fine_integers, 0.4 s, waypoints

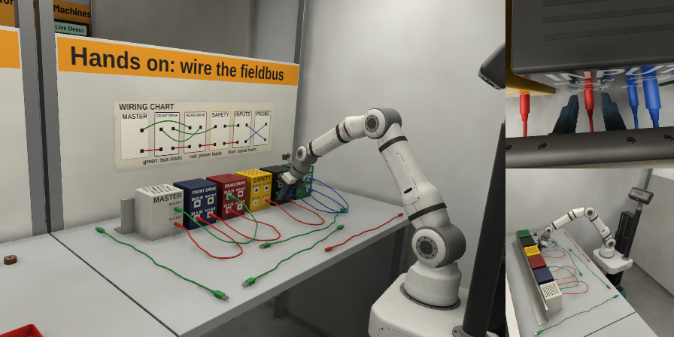R 717 -194 48, 47 -5 -88, -9 -100 1, 30. Base. Camera -143 1169 510, 59 -78 -21, -79 -61 6
71728,-19415,4758,30141,-1381,7570,3048,0,0,0

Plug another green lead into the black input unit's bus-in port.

71380,-19311,5348,30132,-1393,7551,3046,-47,0,0
